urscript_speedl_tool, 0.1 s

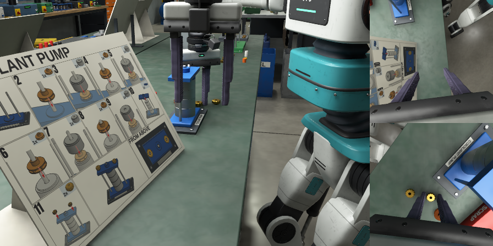R 39 349 1105, 0 100 0, -93 0 -37, 36. L 31 195 652, 0 100 0, 98 0 -22, 76. Base. Camera 363, 0 36 93, 100 0 0

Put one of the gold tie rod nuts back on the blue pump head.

speedl(in_tool([0.000, 0.000, 0.000, 0.00, 0.00, 0.00]), a=5) # right
rq_move(255) # right
speedl(in_tool([0.000, 0.000, 0.000, 0.00, 0.00, 0.00]), a=5) # left
rq_move(104) # left
set_base([0.000, 0.000, 0.00])
